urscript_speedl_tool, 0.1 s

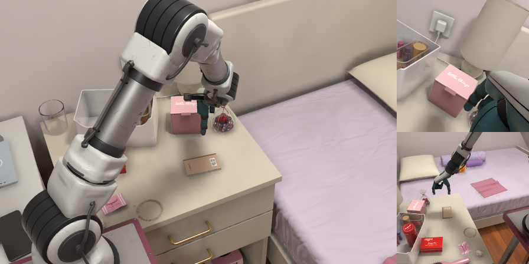R -33 978 1095, -16 99 -4, -11 2 99, 51, tips 15 2 125, 15 93 125, 6 43 74, -10 41 66. Camera 1823, -3 68 73, 100 4 0

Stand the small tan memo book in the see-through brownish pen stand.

speedl(in_tool([-0.095, -0.027, 0.118, 0.12, 0.65, -0.18]), a=5)
rq_move(111)
set_thumb([0.000, 0.000, 0.000])
set_index([0.000, 0.000, 0.000])
set_middle([0.000, 0.000, 0.000])
set_ring([0.000, 0.000, 0.000])
